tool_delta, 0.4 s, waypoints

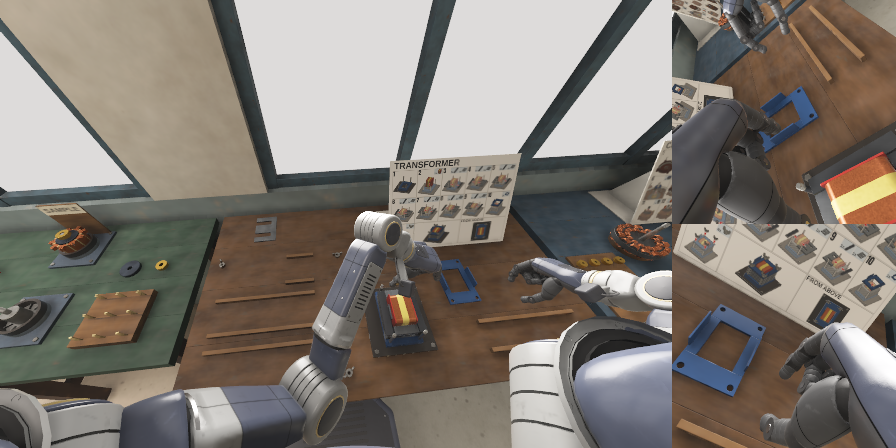R 465 539 248, -19 98 -1, -9 -1 100, 24, tips 15 20 124, 15 74 125, 6 44 74, -10 41 66, -21 39 59. L 201 521 260, 5 100 1, -99 5 -12, 69, tips 15 11 123, 15 -103 125, 6 -43 74, -10 -40 66, -21 -40 60. Base. Camera 1456, 0 76 65, 100 0 0

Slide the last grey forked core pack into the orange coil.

R501500500500500500499t501500500i501500501m500500500r500500499l500500500 L489520499500501491486t500490502i500512501m500500500l500500500 B500500500
